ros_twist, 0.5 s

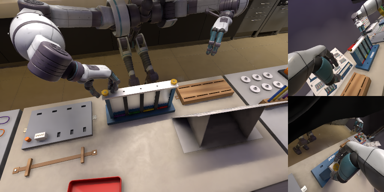R 696 -441 196, 1 3 -100, -22 97 3, 41, tips 22 28 153, 30 89 154, 5 89 154. L 682 124 244, 32 -32 -89, -62 64 -45, 31, tips 21 -32 153, 30 -83 155, 6 -84 155. Camera 1136 -459 669, -57 27 -78, 40 91 2

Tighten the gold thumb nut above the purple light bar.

right_twist: {linear: {x: 0.002, y: -0.003, z: 0.001}, angular: {x: 0.00, y: 0.00, z: 0.98}}
right_gripper: {position: 0.038}
right_thumb: {thumb_x: -0.002, thumb_y: 0.002, thumb_z: 0.000}
right_index: {index_x: 0.000, index_y: -0.004, index_z: 0.000}
right_middle: {middle_x: 0.000, middle_y: -0.006, middle_z: 0.000}
left_twist: {linear: {x: 0.000, y: 0.000, z: 0.000}, angular: {x: 0.00, y: 0.00, z: 0.00}}
left_gripper: {position: 0.031}
left_thumb: {thumb_x: 0.000, thumb_y: 0.000, thumb_z: 0.000}
left_index: {index_x: 0.000, index_y: 0.000, index_z: 0.000}
left_middle: {middle_x: 0.000, middle_y: 0.000, middle_z: 0.000}
